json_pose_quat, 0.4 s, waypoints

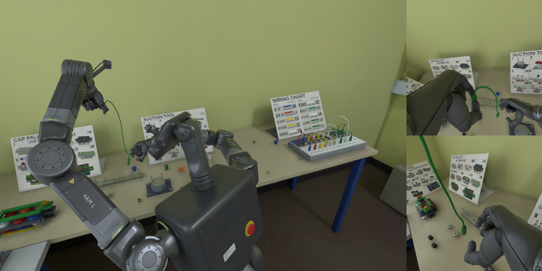R 588 -15 954, -1 74 -68, 100 1 -1, 18, tips 17 24 106, 17 70 108, 6 43 74, -10 40 66, -21 39 60. L 588 50 1231, 0 -32 -95, -100 0 0, 2, tips 18 -34 107, 18 -56 108, 6 -45 63, -10 -43 56, -22 -42 51. Base. Camera -259 314 1496, 64 -62 -46, -72 -69 -6
{"right": {"position": [0.588, -0.015, 0.954], "rotation": [0.287, -0.645, -0.650, -0.281], "gripper": 0.018, "thumb": [0.017, 0.024, 0.106], "index": [0.017, 0.070, 0.108], "middle": [0.006, 0.043, 0.074], "ring": [-0.010, 0.040, 0.066], "little": [-0.021, 0.039, 0.060]}, "left": {"position": [0.588, 0.050, 1.231], "rotation": [0.114, 0.698, -0.698, 0.113], "gripper": 0.002, "thumb": [0.018, -0.034, 0.107], "index": [0.018, -0.056, 0.108], "middle": [0.006, -0.045, 0.063], "ring": [-0.010, -0.043, 0.056], "little": [-0.022, -0.042, 0.051]}, "base": [0.000, 0.000, 0.000]}

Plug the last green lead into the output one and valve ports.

{"right": {"position": [0.588, -0.017, 0.942], "rotation": [0.284, -0.647, -0.651, -0.277], "thumb": [0.017, 0.023, 0.106], "index": [0.016, 0.070, 0.107], "middle": [0.006, 0.044, 0.073], "little": [-0.021, 0.039, 0.059]}, "left": {"gripper": 0.001, "thumb": [0.018, -0.038, 0.105], "index": [0.020, -0.050, 0.105], "little": [-0.021, -0.042, 0.051]}}
